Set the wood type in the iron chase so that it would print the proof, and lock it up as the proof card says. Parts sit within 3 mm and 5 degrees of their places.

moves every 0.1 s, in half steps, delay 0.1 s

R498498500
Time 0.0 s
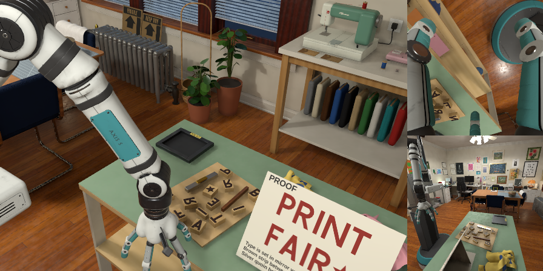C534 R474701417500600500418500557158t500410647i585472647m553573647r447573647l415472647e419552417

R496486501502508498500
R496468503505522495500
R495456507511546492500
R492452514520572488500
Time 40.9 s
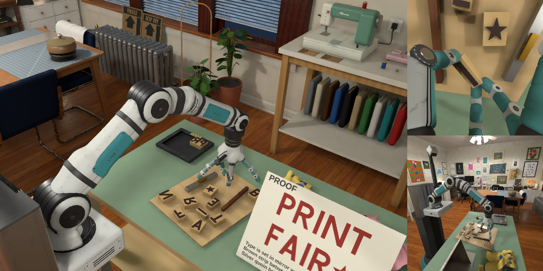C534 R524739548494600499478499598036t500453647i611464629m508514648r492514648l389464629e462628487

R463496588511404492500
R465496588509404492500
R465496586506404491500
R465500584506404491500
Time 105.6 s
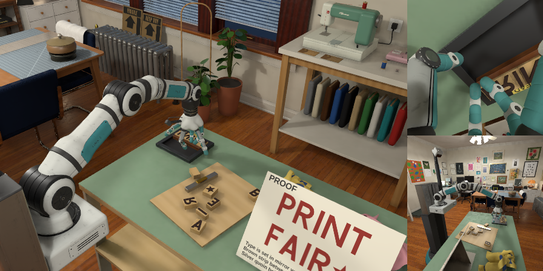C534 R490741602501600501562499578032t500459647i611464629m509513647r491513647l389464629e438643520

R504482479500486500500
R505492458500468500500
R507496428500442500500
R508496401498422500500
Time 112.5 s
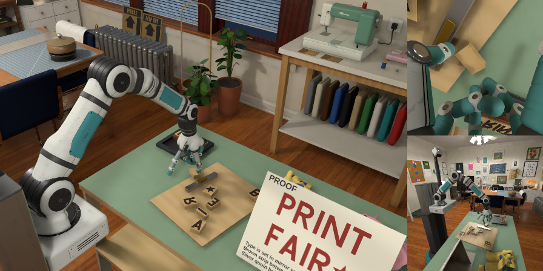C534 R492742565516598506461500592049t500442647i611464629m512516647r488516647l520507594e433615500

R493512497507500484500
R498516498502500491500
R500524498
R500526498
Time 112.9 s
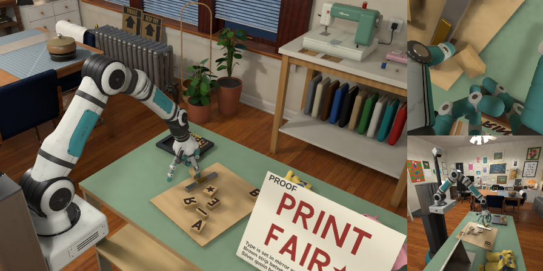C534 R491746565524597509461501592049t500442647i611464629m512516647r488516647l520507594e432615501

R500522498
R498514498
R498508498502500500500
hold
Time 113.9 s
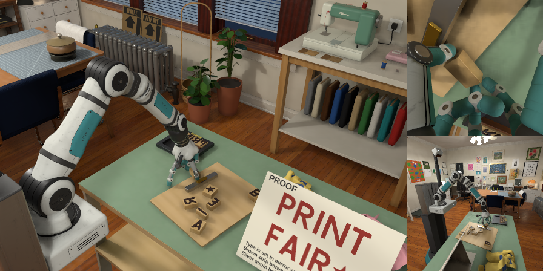C534 R491750566524597510461500592040t500450647i611464629m510514647r490514647l520507594e433617502

Rt500507499m497494499r504495499
Rt500510498m497492498r503494499
Rt500513497m496491497r503493499
Rt500516496m496489495r503491497
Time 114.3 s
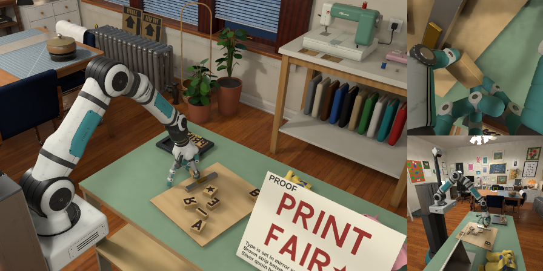C534 R491750566524597510461500592037t500452647i611464629m509513649r492513649l520507594e433617502

Rt500518494m495487493r505488494
Rt500520494m496486493r504488494
hold
hold
R502486498
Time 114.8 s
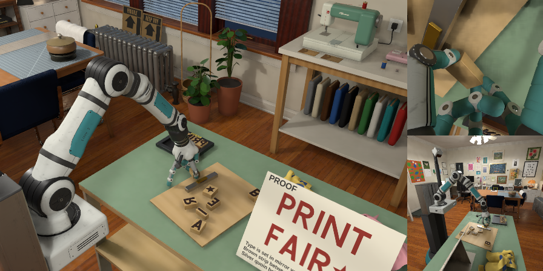C534 R491750566524597510461500592036t500453647i611464629m508513649r492513649l520507594e433617502

R502474498
R502464498
R500462500500502502500
R494470503497508507500
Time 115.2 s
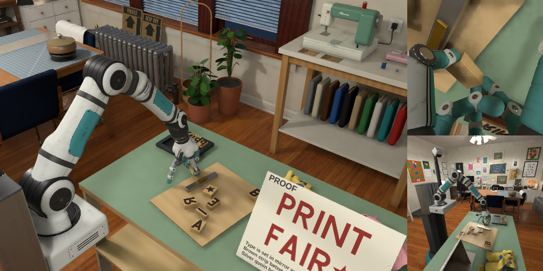C534 R491745566524597510461500592036t500453647i611464629m508513649r492513649l520507594e432614500

R489480506495516515500
R480484512493532530500
R471484518492548542500
R465490519495554548500
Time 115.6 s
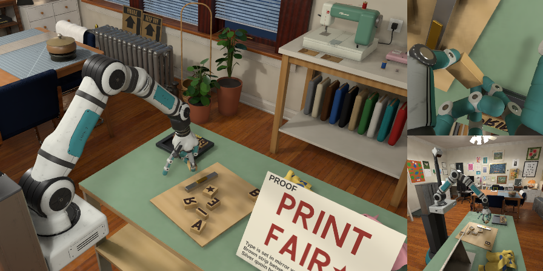C534 R487741568509600503479499598036t500453647i612464629m508513649r492513649l520507594e434617502

R463498519499556549500
R460500515503556550500
R461500511509554551500
R461504509515554548500
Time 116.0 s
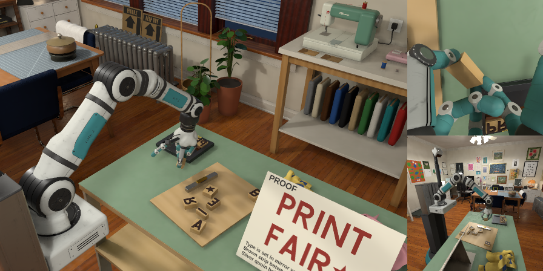C534 R478740572474596505521500598036t500453647i612464629m508513649r492513649l520507594e440623503

R461508509521556547500
R459516508526556544500
R458522506528554542500
R454524504532542541500
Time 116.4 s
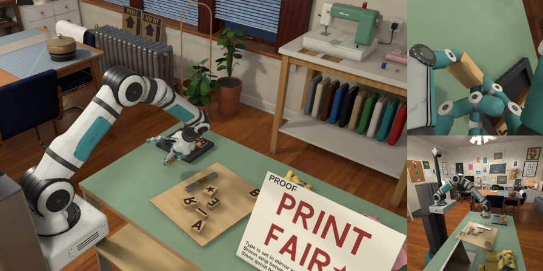C534 R468742575452580535558500581036t500453647i612464629m508513649r492513649l520507594e445624500

R456524504533530537500
R466518504527518526500
R478514502517506515500
R490514500
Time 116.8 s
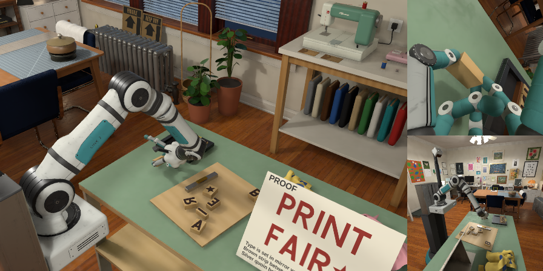C534 R460746578444558559573500568036t500453647i612464629m508513649r492513649l520507594e450628500

R498518498503500504500
R500518498
R500514498
R500508498
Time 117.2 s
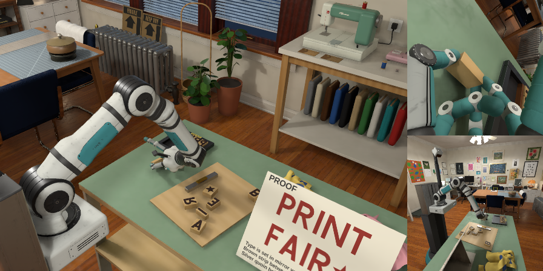C534 R459750578443556560573501568036t500453647i612464629m508513649r492513649l520507594e451632501

R500504498
hold
hold
Rt500483499m505504500r494503500
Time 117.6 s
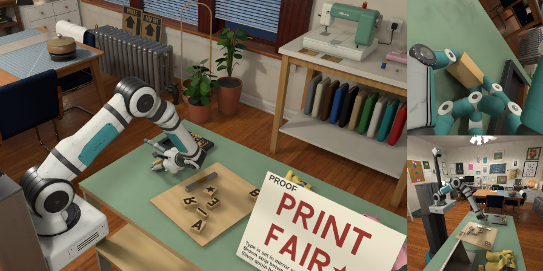C534 R459751578443556560573501568036t500453647i612464629m509513649r492513649l520507594e452632501

Rt500479499r493503500
Rt500478499m505504500r492502500
Rt500492500m503504500r495504500
Rt500505500m499500498r501501498
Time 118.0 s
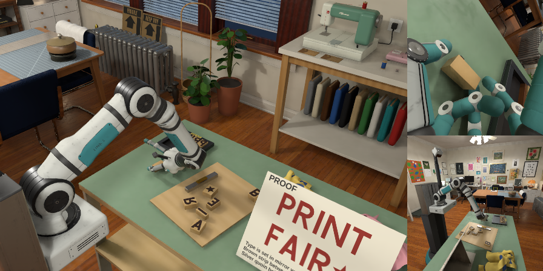C534 R459751578443556560573501568057t500432646i612464629m513516649r486515649l520507594e452632501

Rt500510501m498499498r504500498
Rt500509501m498498499
hold
Rm499499500
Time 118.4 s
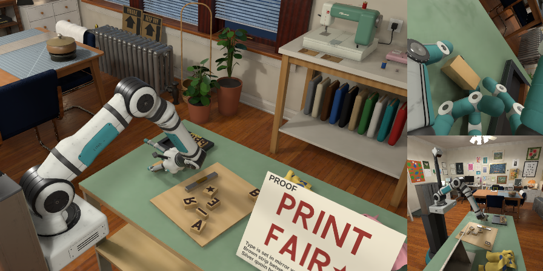C534 R459751578443556560573501568049t500441647i612464629m512515647r488516647l520507594e452632501

hold
hold
R500496498495500495500
R498494498487500486500
R496492501475500476500
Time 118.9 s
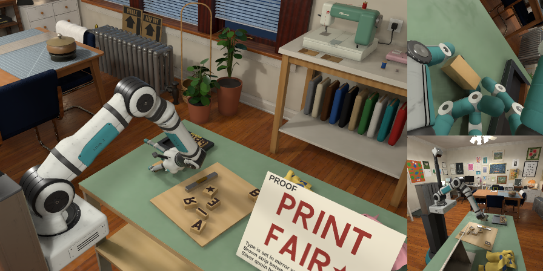C534 R459751578445559559573501568047t500443647i612464629m511515647r489515647l520507594e450630501

R496492501464498468500
R496490503459498463500
R498492502458500461500
R498494502460500461500
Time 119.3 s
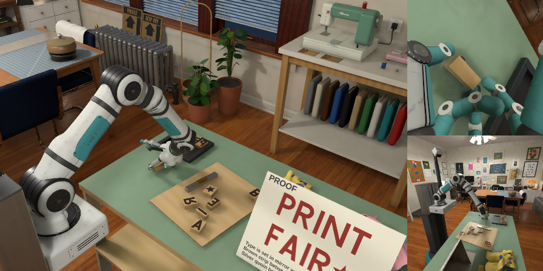C534 R459751578462584539572501569047t500443647i612464629m511515647r489515647l520507594e438620503

R497496505461498463500
R495496505461498463500
R496498503461500463500
R496500503459500463500
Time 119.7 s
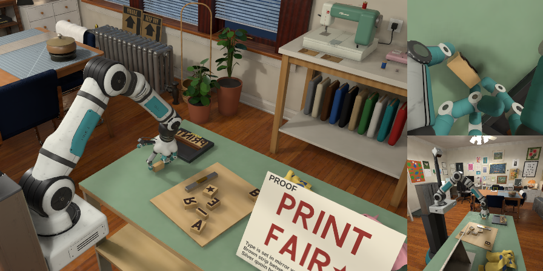C534 R459751578488598513572500570047t500443647i612464629m511515647r489515647l520507594e428618508

R496504501459500463500
R498504500468500467500
R500502498478500478500
R501500496488500490500
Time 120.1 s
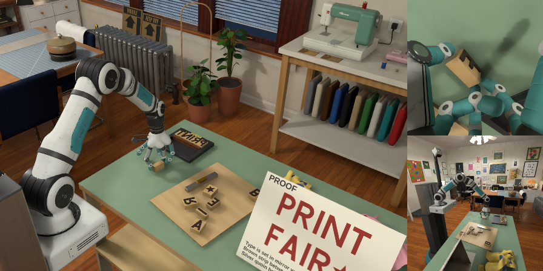C534 R459751579513598487572500570047t500443647i612464629m511515647r489515647l520507594e421623515

hold
hold
hold
hold
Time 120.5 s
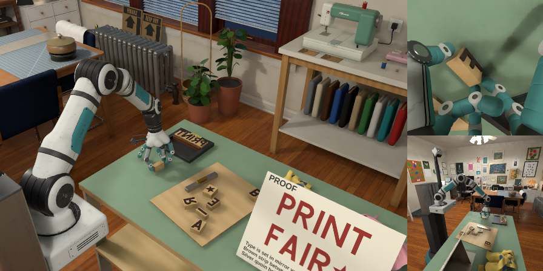C534 R459751578515598484572500570047t500443647i612464629m511515647r489515647l520507594e421624516

R500498498
Rt500513500m496495500r504495500
hold
hold
Rt500508499m497495499r503495499
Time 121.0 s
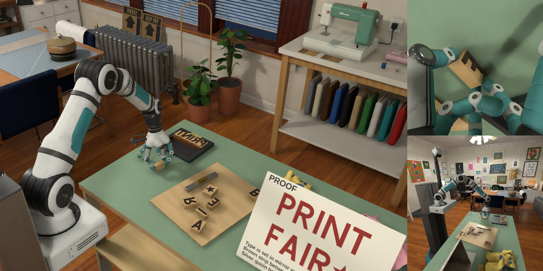C534 R459751578515598484572500570038t500451648i612464629m508513648r492513648l520507594e421624516

Rt500512497m496492496r504492497
Rt500515496m495490495r504490496
Rt500519494m496488493r505488494
Rt500521493m496487493r505487493
Rt500524492r504487493
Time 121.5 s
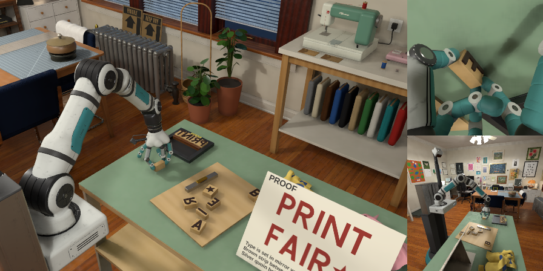C534 R459751578515598484572500570036t500452647i612464629m508512648r492512648l520507594e421624516

hold
hold
R500492498
R499488496
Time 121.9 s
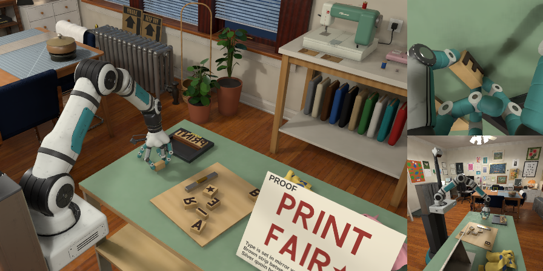C534 R459751578515598484572500570036t500453646i612464629m508513648r492513649l520507594e421624516

R501486494507502505500
R503490493514502512500
R506494491527504524500
R508498488537508536500
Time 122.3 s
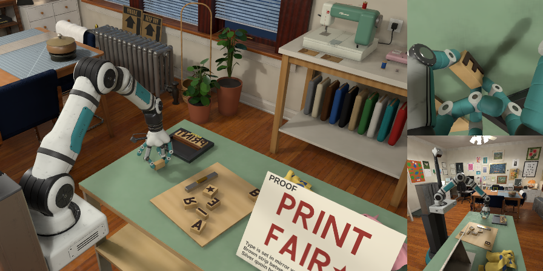C534 R459749578509599491573500569036t500453646i612464629m508513648r492513649l520507594e423620511

R510498488541508537500
R508500488541508535500
R508502488541508533500
R508504488540508531500
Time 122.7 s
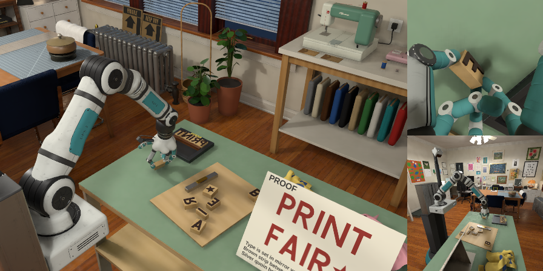C534 R460750577482596520577501564036t500453646i612464629m508513648r492513649l520507594e432617503

R508504488543508533500
R506504489547508534500
R508504490545508532500
R507502493535506524500
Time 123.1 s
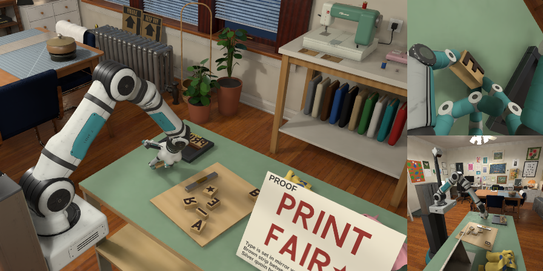C534 R461750575463578550580500559036t500453646i612464629m508513648r492513649l520507594e443621499

R503502495523504514500
R502506498
R500508498
hold
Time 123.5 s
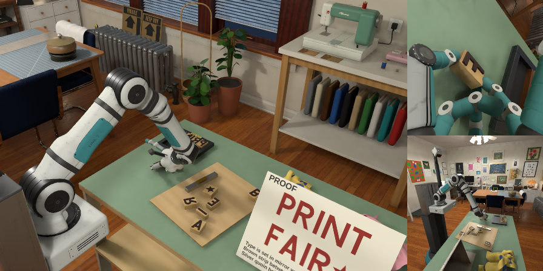C534 R462752575458567561582500557036t500453646i612464629m508513648r492513649l520507594e447625499

hold
Rt500496500m502503500r497504500
Rt500485499m504505500r496505500
Rt500481499m504505500r496505500
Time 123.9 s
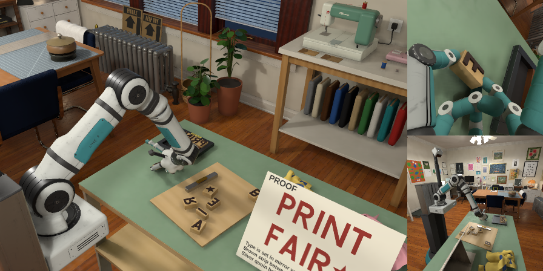C534 R462752575458567561582500557042t500449646i612464629m509515648r491515648l520507594e447625499

Rt500483499m504505501r496504501
Rt500499501m502502500r498501500
Rt500507501m501500499r499500499
Rt500510501m501499498r500499498
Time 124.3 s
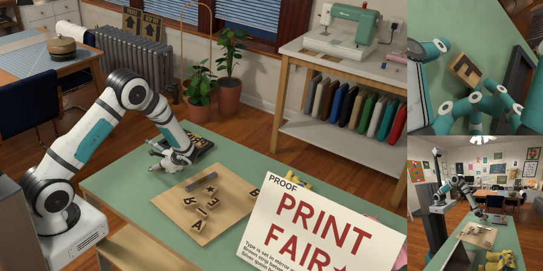C534 R462752575458567561582500557055t500439646i612464629m512519648r488518648l520507594e447625499

hold
Rr499500499
hold
hold
R500486498
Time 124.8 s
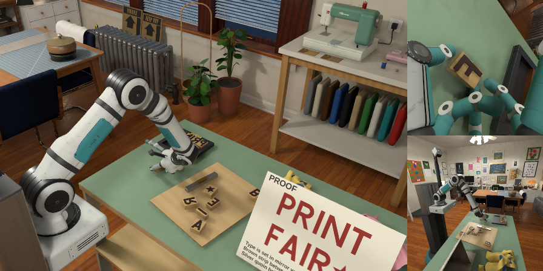C534 R462752575458567561582500557051t500444647i612464629m513518647r487518647l520507594e447625499

R500474498
R500466498
R500466498
R498474500491494494500
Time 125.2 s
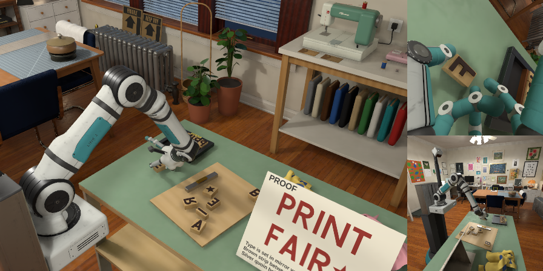C534 R462746575458567561582500557051t500444647i612464629m513518647r487518647l520507594e444621497

R496482503479488486500
R493484507467482476500
R493486507459478467500
R493486507458476461500
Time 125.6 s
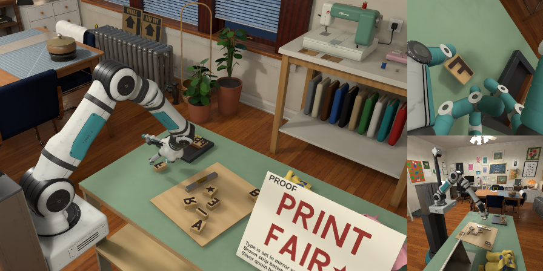C534 R461743576465585539574500567051t500444647i612464629m513518647r487518647l520507594e437616498

R491486508458476457500
R491486508459476455500
R493488507466480459500
R493490505473484466500
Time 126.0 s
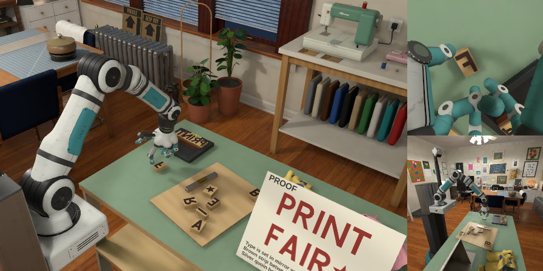C534 R460741577490599508561499579051t500444647i612464629m513518647r487518647l520507594e426614504

R496492501482488479500
R498494500492494491500
hold
R499500496
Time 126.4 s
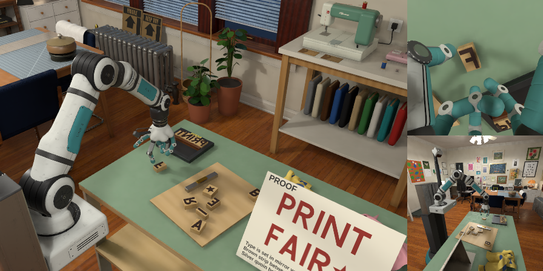C534 R459740578500600500557500582051t500444647i612464629m513518647r487518647l520507594e423614506

hold
hold
Rt500504500m503503500r498503500l499499507
Rl496498512
Rt500504500r498503500l496498512
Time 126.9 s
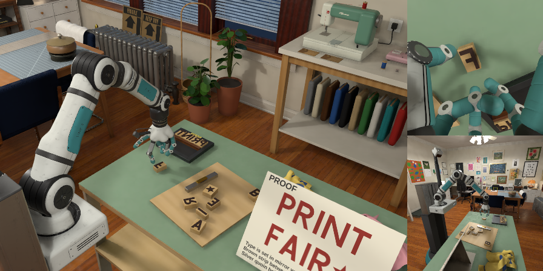C534 R459740577500600500557500582052t500447647i612464629m515520647r486520647l519506599e423614506

Rl495498511
Rl494498511
Rl493498511
Rl493498511
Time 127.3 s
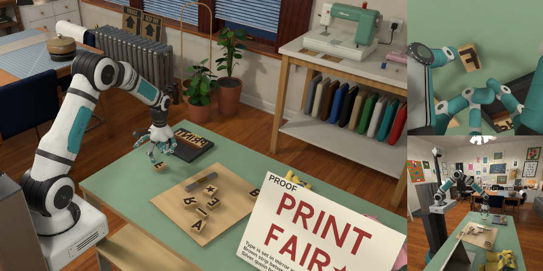C534 R459740577500600500557500582053t500449647i612464629m516521647r485521647l512504613e423614506

Rl492498511
Rl492498510
Rl491497510
Rl490497509
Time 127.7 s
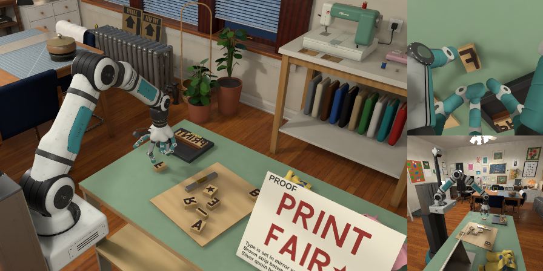C534 R459740577500600500557500582053t500449647i612464629m516521647r485521647l503501625e423614506

Rl490497509
R502498498500498498500l489497509
R499498496500488498500l489496508
R497498496500470500500l489496508
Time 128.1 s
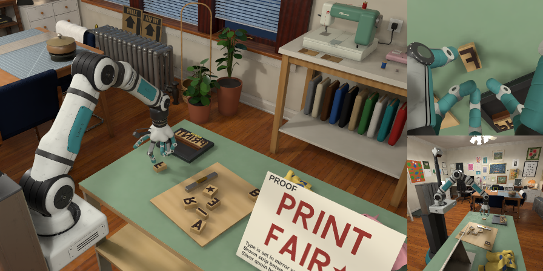C534 R459740577500600500554500584053t500449647i612464629m516521647r485521647l491497636e423614506

R497498494500440502500l488496507
R495498493500416500500l488496506
R494500491500404500500l487496506
R494500491500402500500l487496505
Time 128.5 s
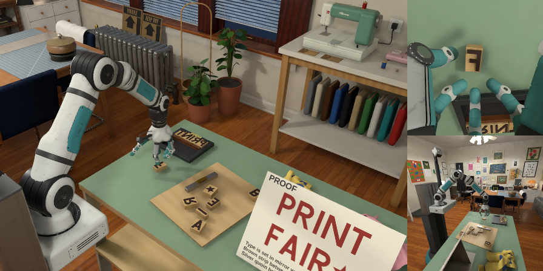C534 R458741576500600500499500600053t500449647i612464629m516521647r485521647l477492644e422614505

R494498491500402500500l487496504
R492498491500402500500l486496504
R492498489500402500500l486495503
R494498489500402502500l486495502
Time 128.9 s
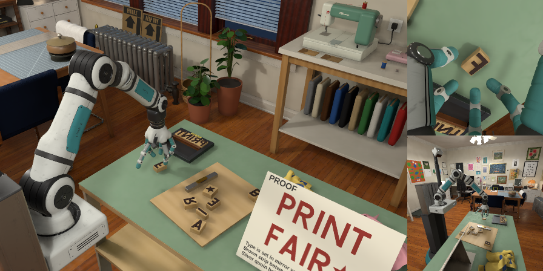C534 R457741575500600500432500573053t500449647i612464629m516521647r485521647l461488649e422613505

R496498491500402502500l486495502
R496500491500402500500l485495501
R494500491500402500500l485495500
R492498491500402500500l485495499
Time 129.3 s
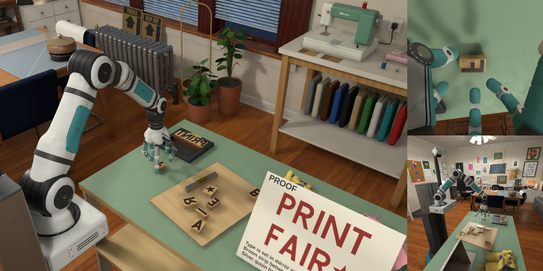C534 R456741573500600499400500507053t500449647i612464629m516521647r485521647l444482651e421612504

R494498491502402500500l485495498
R494498491502406500500l485495498
R495500493500430500500l485495497
R497498494500456500500l485496496
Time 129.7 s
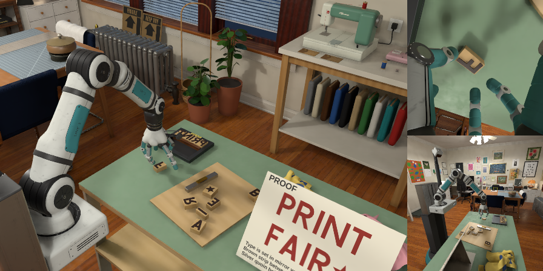C534 R454741572500600500417500445053t500449647i612464629m516521647r485521647l426476649e421611503

R499498496500480500500l486496495
R501498496500494500500l486496494
Rl486495494
R500498498l486495493
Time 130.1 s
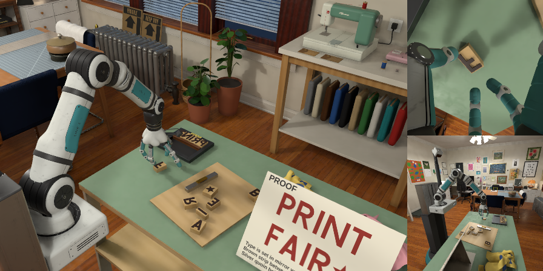C534 R454741572500600500422500437053t500449647i612464629m516521647r485521647l410471643e421611503

R500500498l487495492
R500514500l487496491
R500530500l489497492
R502536498
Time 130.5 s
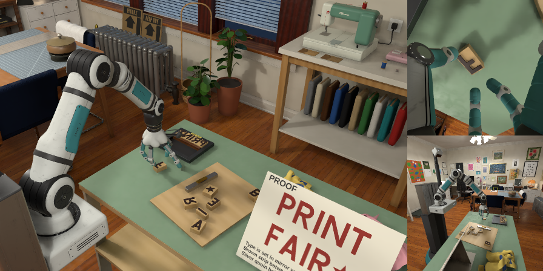C534 R454745572500600499422500437053t500449647i612464629m516521647r485521647l394466633e421613505

R501534496l495498496
R501528496l496499497
R499520496
R499510496
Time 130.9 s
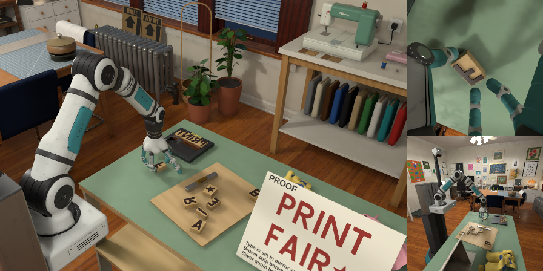C534 R454751572500600500422500437053t500449647i612464629m516521647r485521647l390465631e423616508

hold
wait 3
Rt500510500m496495500r504495500
hold
Rm496495500r504495500
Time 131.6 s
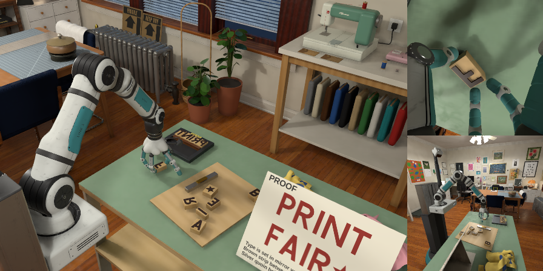C534 R454752572500600500422500437047t500454647i612464629m514519647r486519647l390465630e423616508

Rt500506500m496495500r504495500
Rt500509499m497494500r503494500
Rt500512498r502494500
Rt500514497m497492499r502491499
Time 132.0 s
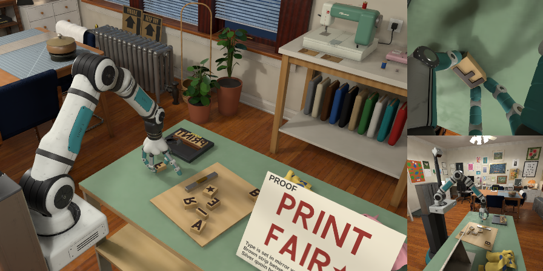C534 R454751572500600500422500437042t500456648i612464629m512518649r488518649l390465630e423616508

Rt500517495m496489496r503488496
Rt500518494m495486494r504486494
hold
hold
hold
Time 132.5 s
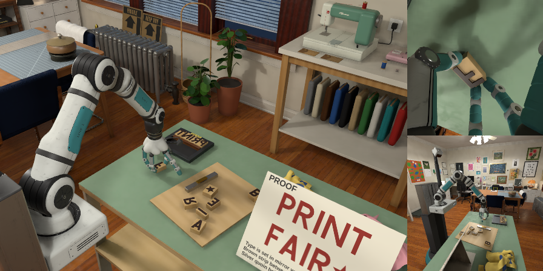C534 R454751572500600500422500437040t500457648i612464629m511518650r489517650l390465630e423616508

R500486498t500503499m499495497r501496497
R500470498t500505498m499494497r500495497
R500456498t500508497m500493497r500494497
R502450500502504500500t500512495m499491496r502491496
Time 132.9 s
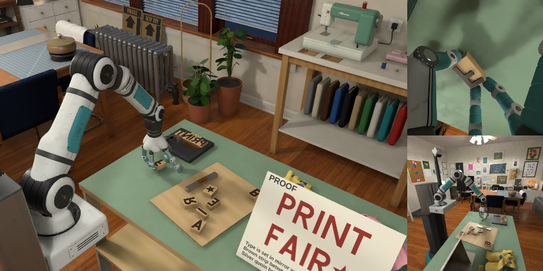C534 R454746572500600500422500437041t500455647i612464629m511517649r488517649l390465630e422613505

R507450505500514500500t500515494m498489495r503489495
R514456510500530500500t500518493m497488494r505487493
R526468522500560500500
R536482530500588500500
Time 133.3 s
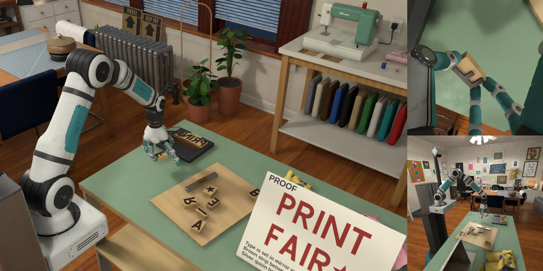C534 R457737575500600500409500459040t500456646i612464629m511517648r489516648l390465630e421611503

R541494533500600500500t500504501m497495498r502495498
R543498533502600500500t500507502m496492496r503492497
R544498530502600500500t500511502m494490494r505490495
R542498531502600500500t500516499m494488493r506488494
